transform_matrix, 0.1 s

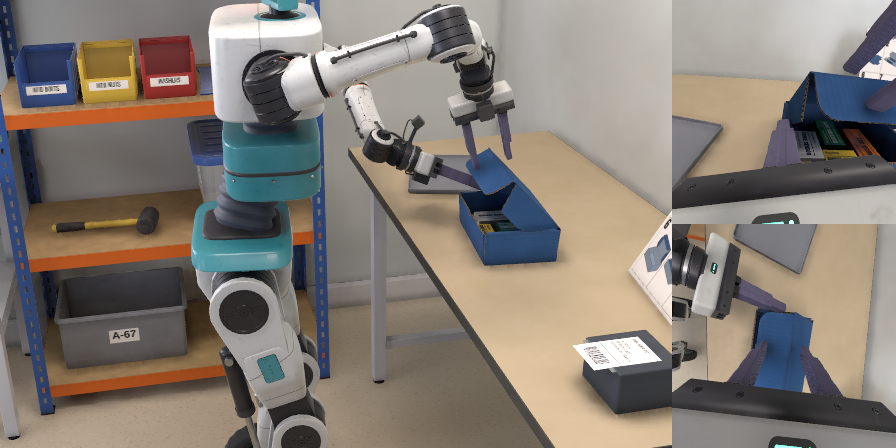R 518 66 184, 26 21 -94, 96 0 26, 62. L 522 160 84, 92 -11 -38, 0 -96 27, 0. Base. Camera 26 -1814 857, 7 92 -40, 100 -9 -2
right matrix: -0.059 0.965 0.257 0.518 0.978 0.004 0.210 0.066 0.201 0.263 -0.943 0.184; gripper: 0.062
left matrix: 0.391 -0.003 0.921 0.522 0.243 -0.964 -0.106 0.160 0.888 0.266 -0.376 0.084; gripper: 0.000
base: 0.000 0.000 0.000

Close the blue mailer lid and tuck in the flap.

right matrix: -0.071 0.946 0.316 0.517 0.979 0.005 0.205 0.066 0.193 0.324 -0.926 0.165; gripper: 0.058
left matrix: 0.406 0.000 0.914 0.522 0.238 -0.965 -0.106 0.160 0.882 0.261 -0.392 0.078
